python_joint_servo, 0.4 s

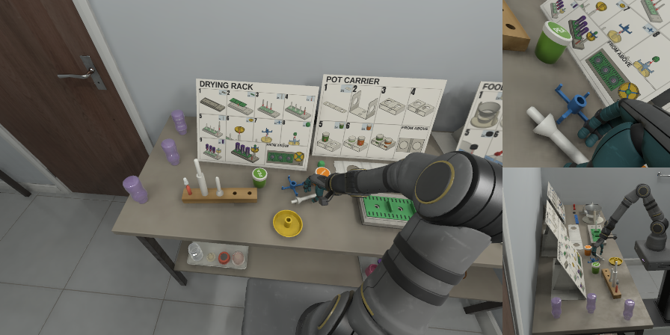R joints 37 28 25 123 70 18 -105, 465 2 22, -5 11 -99, 90 44 0, 31, tips 13 18 104, 18 61 106, 3 61 105. Torso joints 532. Base. Head 5 50. Camera 16 165 680, 64 6 -77, 9 -100 0
arm.servo_j([0.641, 0.484, 0.440, 2.152, 1.221, 0.318, -1.839])
arm.gripper.move(0.031)
arm.move_thumb(0.013, 0.018, 0.104)
arm.move_index(0.018, 0.061, 0.106)
arm.move_middle(0.003, 0.061, 0.105)
torso.move(0.532)
base.move(0.000, 0.000, 0.000)
head.move(0.087, 0.873)

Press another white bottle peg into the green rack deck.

arm.servo_j([0.656, 0.506, 0.456, 2.153, 1.251, 0.302, -1.880])
arm.move_thumb(0.012, 0.018, 0.105)
arm.move_index(0.017, 0.061, 0.105)
base.move(0.000, 0.000, 0.001)
head.move(0.087, 0.874)
